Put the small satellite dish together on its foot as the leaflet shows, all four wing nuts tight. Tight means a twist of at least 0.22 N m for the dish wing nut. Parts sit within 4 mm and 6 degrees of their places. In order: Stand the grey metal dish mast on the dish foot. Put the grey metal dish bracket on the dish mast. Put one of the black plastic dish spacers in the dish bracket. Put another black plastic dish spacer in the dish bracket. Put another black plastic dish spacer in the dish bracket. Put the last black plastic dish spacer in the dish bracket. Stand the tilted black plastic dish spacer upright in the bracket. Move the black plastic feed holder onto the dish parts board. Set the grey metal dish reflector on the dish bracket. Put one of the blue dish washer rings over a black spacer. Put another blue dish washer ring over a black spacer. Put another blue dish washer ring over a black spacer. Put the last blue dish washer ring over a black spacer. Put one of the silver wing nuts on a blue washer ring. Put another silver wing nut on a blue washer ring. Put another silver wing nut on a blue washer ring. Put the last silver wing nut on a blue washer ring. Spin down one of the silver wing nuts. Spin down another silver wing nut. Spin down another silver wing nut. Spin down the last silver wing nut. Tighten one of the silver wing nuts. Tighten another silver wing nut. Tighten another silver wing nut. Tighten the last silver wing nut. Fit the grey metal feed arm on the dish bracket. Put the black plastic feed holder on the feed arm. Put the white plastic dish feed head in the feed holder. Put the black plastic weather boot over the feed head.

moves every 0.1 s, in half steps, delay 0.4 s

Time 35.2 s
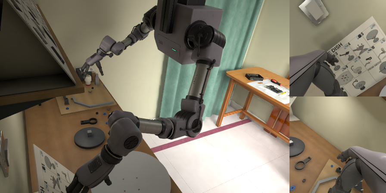C530 R432650562500600500411500454096t515488623i526605624m505606625r484606622l460602603e502597640 L471650359500600500589500546096t515512623i526395624m505394625r484394622l460398603e553625418

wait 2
Rr501490501l500498501
Rr504458494l505476507
Rr505437467l511447495
Rr504449447l512440467
Rr501477457l507461453
Rr500496479l502489466
Rr500499493l499501485
Rr500500495l500501494
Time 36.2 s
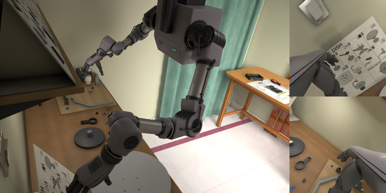C530 R432650562500600500411500454096t515488623i526605624m505606625r488563614l466575610e502597640 L471650359500600500589500546096t515512623i526395624m505394625r484394622l460398603e553625418

L516494508500498500500
L541484522500492500500
L565474537500488500500
L580466549500484500500
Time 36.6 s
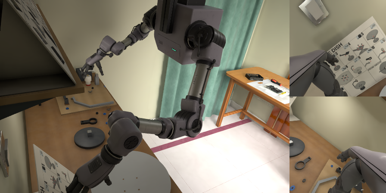C530 R432650562500600500411500454096t515488623i526605624m505606625r489539570l473537564e502597640 L471650359500600500589500546096t515512623i526395624m505394625r484394622l460398603e553625418

L584464551502482501500
L584464549502482501500
L569472539503488499500
L547478528501492498500
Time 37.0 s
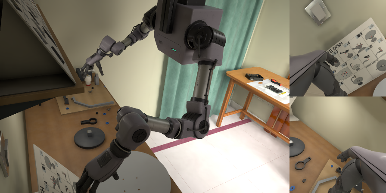C530 R432650562500600500411500454096t515488623i526605624m505606625r489540567l473537560e502596640 L480647363500600500586500551096t515512623i526395624m505394625r484394622l460398603e563627418

L526486516501494498500
L512494507
hold
hold
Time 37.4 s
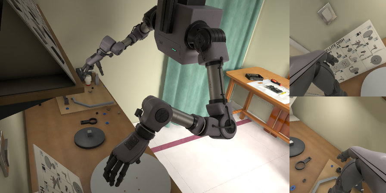C530 R432650562500600500411500454096t515488623i526605624m505606625r489540567l473537560e502596641 L497639373499600499579501561096t515512623i526395624m505394625r484394622l460398603e587623415

hold
B498497500
B492489500
B484479500
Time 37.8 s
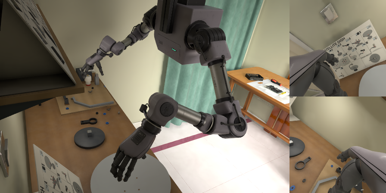C530 R432650562500600500411500454096t515488623i526605624m505606625r489540567l473537560e502596640 L500638375500600500578500563096t515512623i526395624m505394625r484394622l460398603e592620413

B476469500
B470460500
B466455500
B464452500
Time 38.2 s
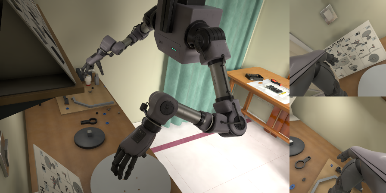C530 R433650567500600500411500454096t515488623i526605624m505606625r489540567l473537560e503597646 L501637380500600500578500563096t515512623i526395624m505394625r484394622l460398603e593619418

B463450500
B464451501
B466454501
B470460500
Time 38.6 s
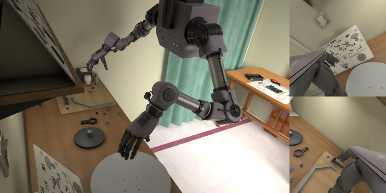C530 R436650587500600500411500454096t515488623i526605624m505606625r489540567l473537560e506597662 L504637400500600500578500563096t515512623i526395624m505394625r484394622l460398603e596619435

B475467500
B482477500
B491488500
hold
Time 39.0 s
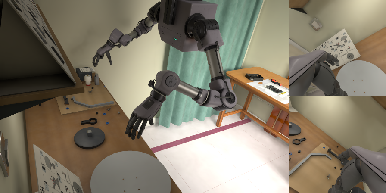C530 R441650615500600500411500454096t515488623i526605624m505606625r489540567l473537560e510597694 L509638428500600500578500563096t515512623i526395624m505394625r484394622l460398603e601619466

hold
hold
hold
hold
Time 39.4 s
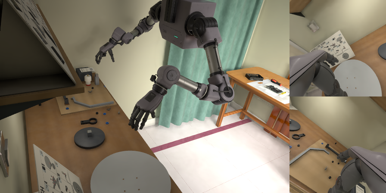C530 R442650624500600500411500454096t515488623i526605624m505606625r489540567l473537560e512596702 L511638437500600500578500563096t515512623i526395624m505394625r484394622l460398603e603620474

hold
hold
R488510515498520499500t500503501i500497501m500497500
R476522529498544499500t500504501i500498500m500498500r500500499
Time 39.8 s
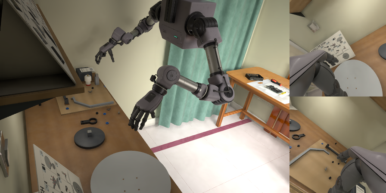C530 R442650623500600500411500454096t515488623i526605624m505606625r489540567l473537560e512597701 L510638436500600500578500563096t515512623i526395624m505394625r484394622l460398603e603619474

R469532537498560499500t500518504i499491503m500491501r500500498l500500498
R464538544498570499500t500501500i500498500m500498500r500501500l500500499
R458540548500576500500t500501500i500496500m500496500r500500501
R459540547503576499500t500500498i500495499m500495499r500500501l500500501
R461540541503576499500t500507500i499491500m500491500
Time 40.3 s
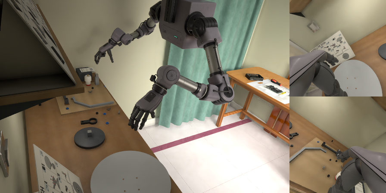C530 R439653627500600499404500473096t515491624i526602625m505604625r489540566l473537560e519611693 L510638436500600500578500563096t515512623i526395624m505394625r484394622l460398603e603619474

R460540543503578499500t500510500i499490500m500490500
R461542541504578500500t500510500i499490500m500489500
R464542538504576500500t500510500i499491500m500489500
R469550531504572500500t500508500i500496500m500495500r500500499l500500499
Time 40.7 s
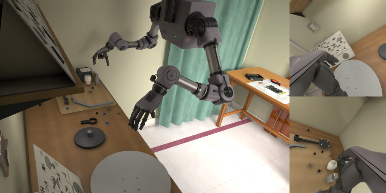C530 R431660636501600497402501521087t515496625i525597626m505599625r489540566l473537559e522625679 L510638436500600500578500563096t515512623i526395624m505394625r484394622l460398603e603620474

R474558529504564500500t501522498i499490499m500490498r500500497l500500498
R485560518504542500500t500499500i500499500m500499500r500501500l500501500
R495554509t500499500i500499500m500499500r500500501l500500501
R501532503502504501500t499491500i500503500m500503501
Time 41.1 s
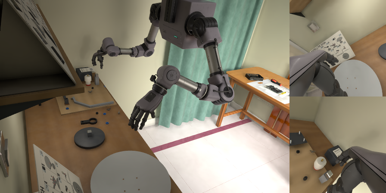C530 R422670645500600498433502575059t515509625i524583626m505583625r489540566l473537560e513635657 L510637436500600499578500563096t515512623i526395624m505394625r484394622l460398603e603620474

hold
Ri500501500
hold
R500504500
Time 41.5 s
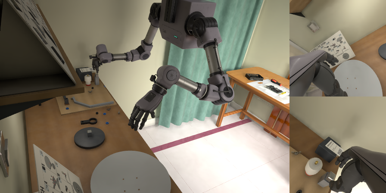C530 R420681648501600500454501589050t515515625i523580625m505580625r489540565l473538559e510637651 L510637436500600500578500563096t515512623i526395624m505394625r484394622l460398603e603620474

R499522502
R499540502
R502550501
R500552500
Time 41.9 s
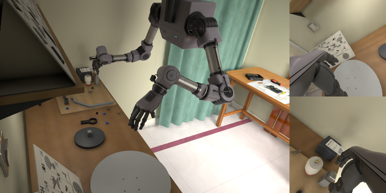C530 R420683649500600500454500589054t515512624i524581625m505581625r489540566l473537560e510637650 L510638436500600500578500563096t515512623i526395624m505394625r484394622l460398603e603619474

R497548501
R499540502
R502524501
hold
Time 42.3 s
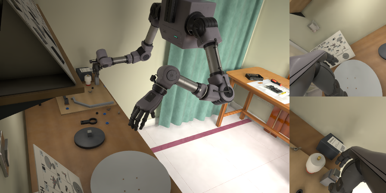C530 R420690649501600500454500589054t515512624i524581625m505581625r489540566l473537560e510638648 L510638436500600500578500563096t515512623i526395624m505394625r484394622l460398603e603619474

hold
Rt500502500i500498500m500498500
Rt500506500i500495500m500495500
hold
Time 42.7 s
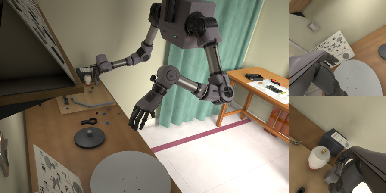C530 R420698649501600500454500589054t515512624i524581625m505581625r489540566l473537560e510638646 L510638436500600500578500563096t515512623i526395624m505394625r484394622l460398603e603619474

Ri500495500m500495500
Rt500504500i500495500m500495500
Ri500495500m500495500
Rt500504500i500495500m500495500
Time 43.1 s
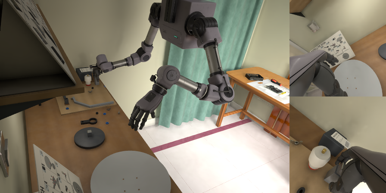C530 R420698649500600500454500589048t515515624i523578625m505578625r489540566l473537560e510638646 L510638436500600500578500563096t515512623i526395624m505394625r484394622l460398603e603619474

Rt500504500i500495500m500495500
Rt500504500i500495500m500495500
Rt500504500i500495500m500495500
Rt500504500i500495500m500495500
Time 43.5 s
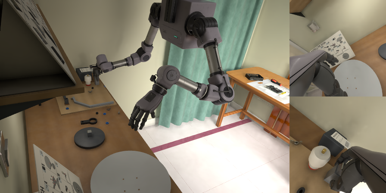C530 R420698649500600500454500589036t515520624i523571625m505571625r489540566l473537560e510638646 L510638436500600500578500563096t515512623i526395624m505394625r484394622l460398603e603619474

Rt500499500i500497500m500499500
Rt501514497i499493498m500494497r500500499l500500499
Rt503529490i499486495m500487494r500500497l500500497
Rt505540483i498481493m500482492
